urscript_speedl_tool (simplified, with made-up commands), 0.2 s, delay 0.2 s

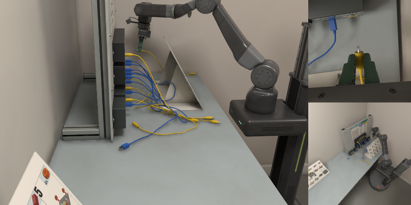R -74 426 1718, -16 99 0, -3 0 100, 12. Base. Camera 613, 1 40 92, 100 -2 0

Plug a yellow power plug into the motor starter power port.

speedl(in_tool([0.049, -0.019, 0.219, 0.01, 0.04, -0.04]), a=5)
rq_move(255)
set_base([0.000, 0.000, 0.00])
